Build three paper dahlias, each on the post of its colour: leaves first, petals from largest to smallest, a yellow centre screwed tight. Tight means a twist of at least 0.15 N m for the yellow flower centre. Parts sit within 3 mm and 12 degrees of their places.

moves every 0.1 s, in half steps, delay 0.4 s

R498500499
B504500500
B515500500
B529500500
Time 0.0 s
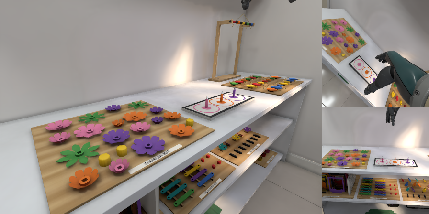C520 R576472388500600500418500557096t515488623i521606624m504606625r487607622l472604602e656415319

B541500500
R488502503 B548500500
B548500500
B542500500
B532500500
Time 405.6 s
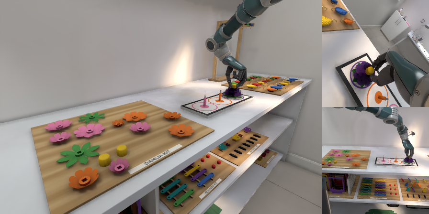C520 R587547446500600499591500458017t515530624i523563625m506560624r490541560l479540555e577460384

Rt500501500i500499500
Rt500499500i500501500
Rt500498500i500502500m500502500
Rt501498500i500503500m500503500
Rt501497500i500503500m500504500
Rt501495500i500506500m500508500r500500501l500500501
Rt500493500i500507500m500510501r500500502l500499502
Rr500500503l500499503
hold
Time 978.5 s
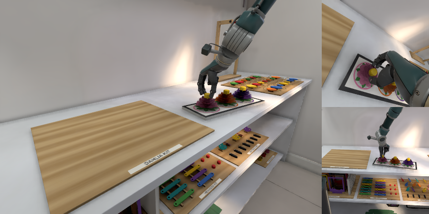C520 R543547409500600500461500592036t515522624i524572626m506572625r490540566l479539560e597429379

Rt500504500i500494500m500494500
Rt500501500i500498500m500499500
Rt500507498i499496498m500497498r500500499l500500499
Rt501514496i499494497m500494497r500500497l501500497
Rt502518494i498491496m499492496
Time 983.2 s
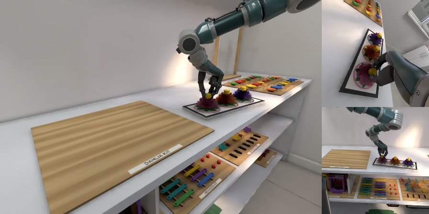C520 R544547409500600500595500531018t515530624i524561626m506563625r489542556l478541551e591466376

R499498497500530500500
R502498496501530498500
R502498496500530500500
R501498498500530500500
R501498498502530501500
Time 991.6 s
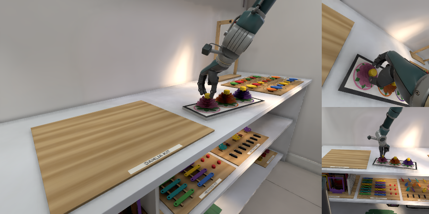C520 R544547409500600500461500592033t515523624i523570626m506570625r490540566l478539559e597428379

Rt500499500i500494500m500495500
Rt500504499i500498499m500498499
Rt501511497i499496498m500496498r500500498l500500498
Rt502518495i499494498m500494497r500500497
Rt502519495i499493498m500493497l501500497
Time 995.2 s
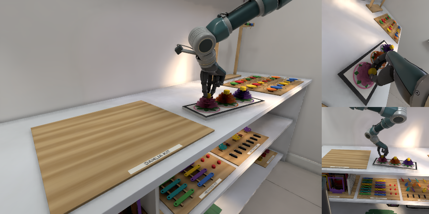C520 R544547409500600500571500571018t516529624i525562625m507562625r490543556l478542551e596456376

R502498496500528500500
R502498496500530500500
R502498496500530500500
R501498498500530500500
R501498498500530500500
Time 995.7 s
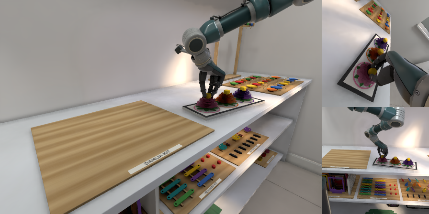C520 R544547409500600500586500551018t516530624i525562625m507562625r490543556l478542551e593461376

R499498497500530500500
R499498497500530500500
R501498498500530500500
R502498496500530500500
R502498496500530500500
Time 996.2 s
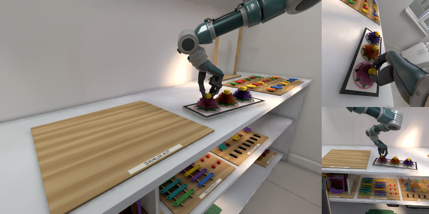C520 R544547408500600500597500525018t516530624i525562625m507562625r490543556l478542551e591466376

R501498498500530500500
R501498498500530500500
R499498497502528501500
R501498498500528500500
R501498498500528500500
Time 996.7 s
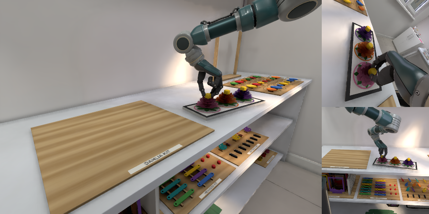C520 R544547408500600500600500498018t516530624i525562625m507562625r490543556l478542551e588471375

R500498496500522500500
R500498496500514500500
hold
R501498498502502501500t502517495i497491497
hold
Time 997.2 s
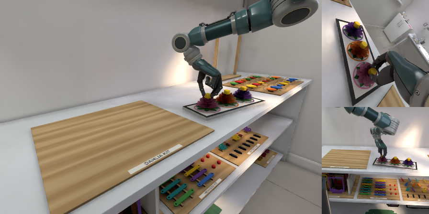C520 R544547408500600500595499470018t516530624i525562625m507562625r490543556l478542551e585475374

hold
hold
hold
R500498496
hold
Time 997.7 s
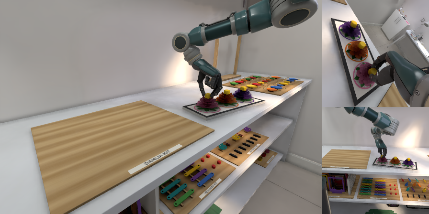C520 R544547409500600500595500467018t516530624i523562625m507562625r490543556l478542551e585475374

R502498496
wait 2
Rt501509498i499495499m500496499
Rt500501500i500499500m500499500
Rt500499500i500501500m500501500
Rt500499500i500502500m500502500
Rt500498500i500502500m500503500
Rt500498500i500503500m500503500
Rt500493500i500507500m500508500r500499504l500499503
Rt499495500
Rt499497500r500498507l501498506
Rl500499503
Rr500500503l500500503
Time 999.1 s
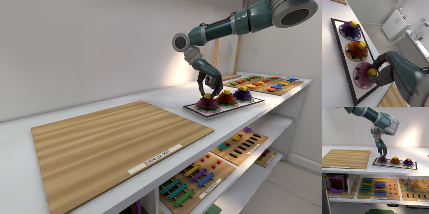C520 R545547408500600500595500467025t516526625i523566626m507566626r490543556l478542551e585475374

Rr500500502l500500502
Rr500500502
Rr500499503l501499502
R499498497500498500500
R499498497500492500500
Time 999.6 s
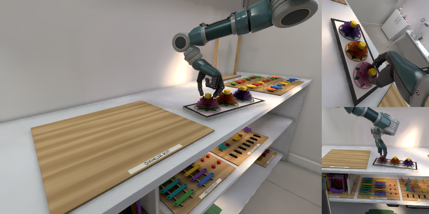C520 R545547408500600500595500467036t515521625i523572626m507572626r490541563l478540557e585475374

R501498498500482500500l500500501e504486506
R502498496500470500500
R502496496500462500500
R502498496500460500500
R501496498500462500500
R499498497500462500500
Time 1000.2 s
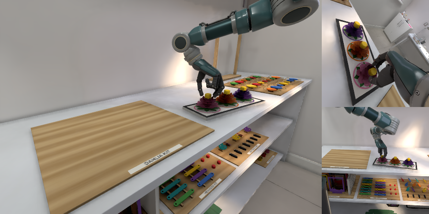C520 R544547409500600500597500476036t515522625i523572626m507572626r490540566l479539559e585474374

R501498498500460500500
R501498498500460500500
R501498498502462501500
R500498496502462501500
R500498496500460500500
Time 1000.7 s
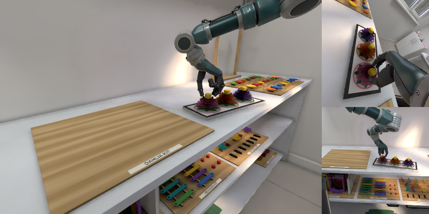C520 R545547408500600500599500517036t515522625i523572626m507572626r490540566l479539560e589468375

R499498497500460500500
R499498497500460500500
R501498498500462500500
R501498498500462500500
R501498498502460501500
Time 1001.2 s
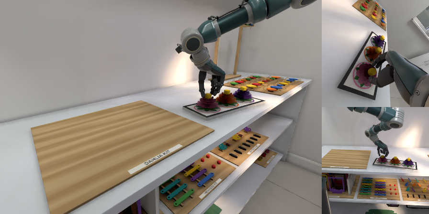C520 R545546408500600500588500548036t515522625i523572626m507572626r490540566l479539560e593463376

R499498497502460501500
R500500496500462500500
R500498496500462500500
R501498498500460500500
R502498496499460502500
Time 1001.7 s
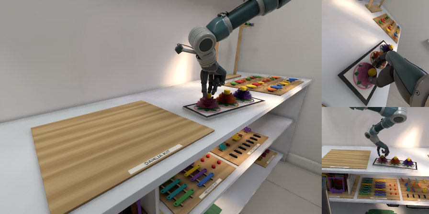C520 R544546409500600501562499579036t515522625i523572626m507572626r490540566l479539560e597453377

R501498498499462502500
R499498497500462500500
R499500497500460500500
R501498498500460500500
R501498498500462500500
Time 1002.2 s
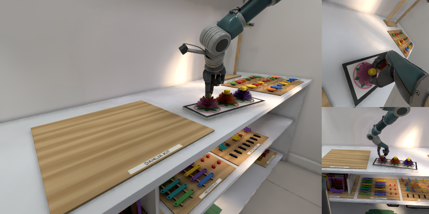C520 R544546408500600500530500595036t515522625i523572626m507572626r490540566l479539560e598442378

R500500496502462501500
R499500497502462501500
R501500498500460500500
R501500498499460502500
R502500496499468502500
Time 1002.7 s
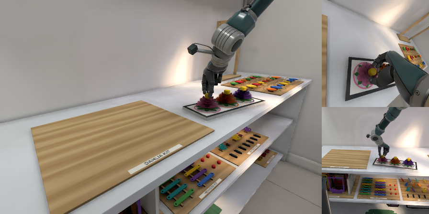C520 R544546408500600500497500600036t515522625i523572626m507572626r490540566l479539560e598435379

R499498497500478500500
R501498498500488500500
hold
R499500497
R499500497500500500500
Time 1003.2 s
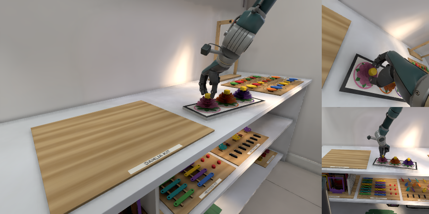C520 R544547408500600500465500594036t515522625i523572626m507572626r490540566l479539560e597429379

R499498497
hold
Rt500506500i500494500m500494500
R498498499
Rt500506500i500494500m500494500
Rt500505500i500493500m500494500
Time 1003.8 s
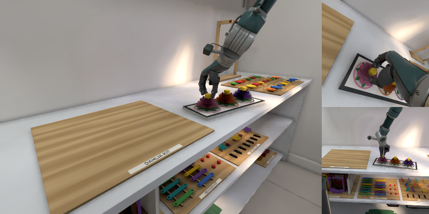C520 R544547408500600500461500592036t515522625i523572626m507572626r490540566l479539560e597428379

Rt500505500i500494500m500494500
Rt500500499i500493500m500494500
R501500498t500505498i500497498m500498498r500500499
Rt501513496i499495497m499495497r500500497l500500498
Rt502521494i499494497m499494496
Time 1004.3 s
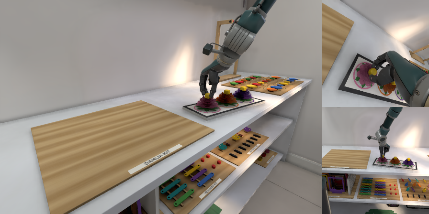C520 R544547408500600500461500592021t515528625i524563626m507565626r490540566l479539560e597428379

Ri498493497r500500497l501500497
Rt501518495i498492498m500493497r500500497
Rr500500497l501501497
Rr500500497
Ri499491497r500500497l500500498
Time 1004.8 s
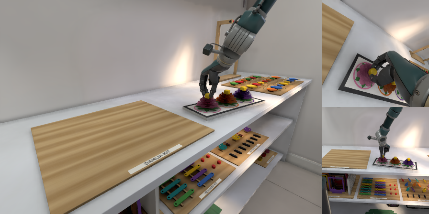C520 R544547408500600500461500592018t515529624i524562625m506563625r490540563l479539558e597428379

Rl500500498
Rr500501497l500500498
hold
Rl500501498
hold
R499498497502502501500r499501499
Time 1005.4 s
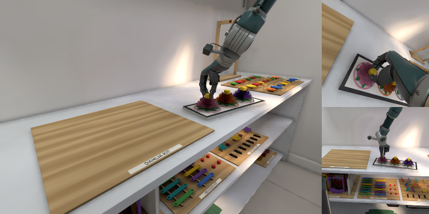C520 R544547408500600500461500592018t515529624i524562625m506563625r491540559l479540554e597428379

R499498497502506501500
R499498497500514500500
R501498498500522500500r500502499l500501499
R501498498500528500500
R501498498500530500500
R499498497500530500500
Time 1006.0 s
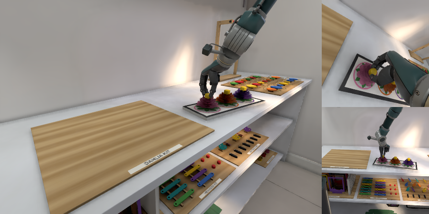C520 R544547409500600500466500594018t514529624i524562625m506563625r490542556l479541551e597429379

R499498497501530498500
R502498496501530498500
R502498496500530500500
R499498497500530500500t504517495
R499498497500530500500
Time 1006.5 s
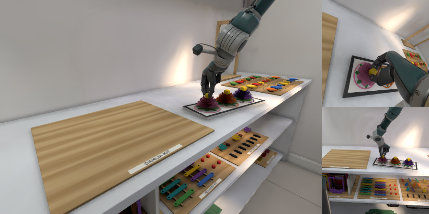C520 R544547409500600500492500600018t514529624i524561625m506563625r490543556l478542551e598434379

R499498497500530500500
R499498497500530500500
R499498497500528500500
R499498497500528500500
R499498497500530500500
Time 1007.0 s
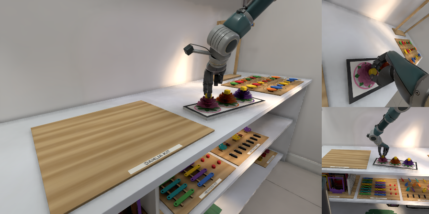C520 R544547409500600500520500598018t514530624i524562625m506563625r490543556l478542551e598440378

R501498498500530500500
R501498498500530500500
R501498498501530498500
R501498498501530498500
R501498498502530501500
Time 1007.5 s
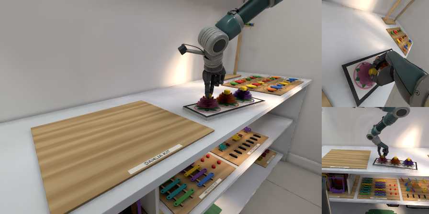C520 R544547409500600500544500590018t514530624i524562625m506563625r490543556l478542551e598446378

R502498496502530501500
R502498496500530500500
R501498498500530500500
R499498497500530500500
R500498496500530500500
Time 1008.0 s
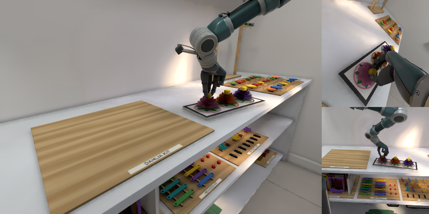C520 R544547409500600500567500575018t514530624i524562625m506563625r490543556l478542551e596454377

R502498496500530500500
R501498498500526500500
R501498498500518500500t505517495i498491497
R501498498500512500500
R501498498500510500500
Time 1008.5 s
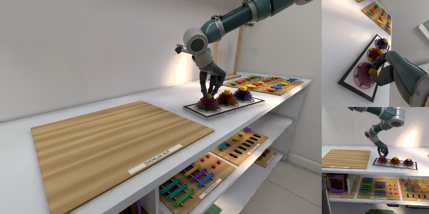C520 R545547409500600500586500551018t514530624i524562625m506563625r490543556l478542551e594462376

R499498497500510500500
R499498497501510498500
R499498497500510500500
R501498498500510500500
R502498496500510500500
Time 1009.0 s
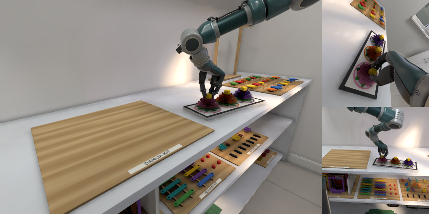C520 R545547409500600500592500540018t515530624i524562625m506563625r490543556l478542551e592464375

R502498496500510500500e495500502
R502498496500510500500
R501498498502510501500
R501498498500510500500
R501498498500510500500
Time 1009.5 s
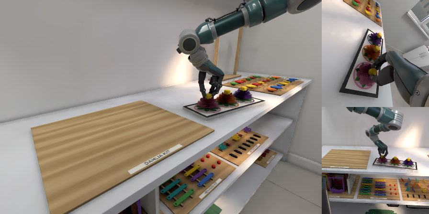C520 R545547409500600500595500531018t515529624i524562625m506563625r490543556l478542551e591466375

R500498496500510500500
R500498496500512500500
R501498498500512500500
R501498498500496500500
hold
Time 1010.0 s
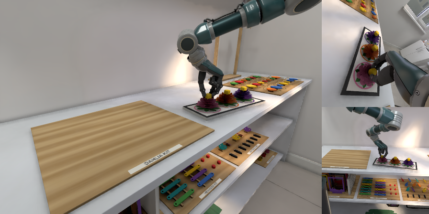C520 R545547409500600500597500523018t515529624i524562625m506563625r490543556l478542551e590467375

hold
hold
hold
Rt505526490i498487495m500489495l500500501
R501502498t506531487i497484494m499486494
